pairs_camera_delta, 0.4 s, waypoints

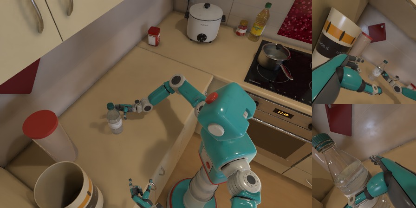R -199 52 991, -58 64 -49, -81 -46 36, 63, tips 10 -25 70, 13 87 70, 3 88 71, -8 88 68, -20 83 55. L -54 267 693, 1 -79 61, 100 1 -1, 42, tips 10 4 82, 9 -66 83, 4 -28 49, -7 -27 43, -14 -26 39. Camera 933, 0 -61 -79

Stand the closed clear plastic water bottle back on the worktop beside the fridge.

R: position x=+43 y=-54 z=+28 rotation rx=-0.1 ry=-0.5 rz=-0.8 thumb thumb_x=+0 thumb_y=+0 thumb_z=+0 index index_x=+0 index_y=+1 index_z=-1 middle middle_x=+0 middle_y=+0 middle_z=+0 ring ring_x=+0 ring_y=+0 ring_z=+1 little little_x=+0 little_y=+1 little_z=-1 | L: position x=+1 y=+0 z=+0 grip=+1 thumb thumb_x=+0 thumb_y=+0 thumb_z=+0 index index_x=+0 index_y=+0 index_z=-1 ring ring_x=+0 ring_y=+0 ring_z=-1 little little_x=+1 little_y=-1 little_z=+0
